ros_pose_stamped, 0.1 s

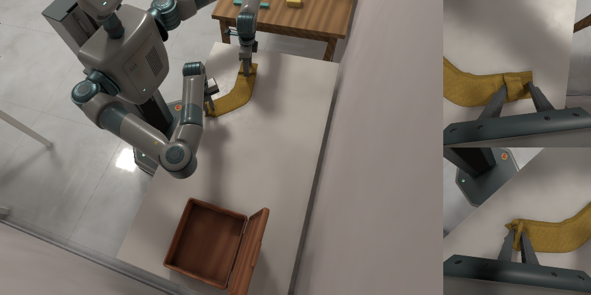R 371 37 15, 4 5 -100, 60 80 6, 18. L 416 312 17, 0 0 -100, -32 95 0, 60. Base. Camera 858 -447 1042, -30 31 -90, 85 51 -11
right_pose: {position: {x: 0.3710, y: 0.0369, z: 0.0155}, orientation: {x: 0.316, y: 0.948, z: 0.031, w: 0.011}}
right_gripper: {position: 0.0175}
left_pose: {position: {x: 0.4163, y: 0.3120, z: 0.0171}, orientation: {x: 0.161, y: -0.987, z: -0.001, w: 0.001}}
left_gripper: {position: 0.0601}
base: {forward: 0.0000, left: 0.0000, turn_left: 0.000}

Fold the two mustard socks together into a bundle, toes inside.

right_pose: {position: {x: 0.3743, y: 0.0419, z: 0.0137}, orientation: {x: 0.316, y: 0.948, z: 0.036, w: 0.013}}
right_gripper: {position: 0.0105}
left_pose: {position: {x: 0.4140, y: 0.3175, z: 0.0170}, orientation: {x: 0.161, y: -0.987, z: 0.000, w: 0.002}}
left_gripper: {position: 0.0604}
base: {forward: 0.0000, left: 0.0001, turn_left: 0.000}
